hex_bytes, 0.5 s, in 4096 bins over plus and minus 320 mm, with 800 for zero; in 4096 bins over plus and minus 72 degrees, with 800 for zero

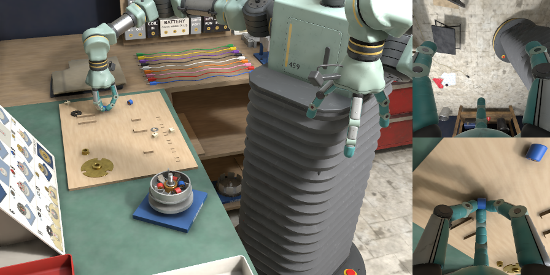R -341 794 1410, 0 100 0, 68 0 -73, 6, tips 0 -14 146, 12 8 145, -4 2 145. L 286 468 771, 0 100 0, -73 0 68, 142, tips 0 82 147, 71 -41 147, -71 -41 147. Base. Camera 1601, 1 54 84, 100 -2 0

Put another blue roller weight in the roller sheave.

8037FC7AF800800800FFF80080A7F87F87FA7F88087FE7F9800800800800800800000800800800800800800800800800800800800
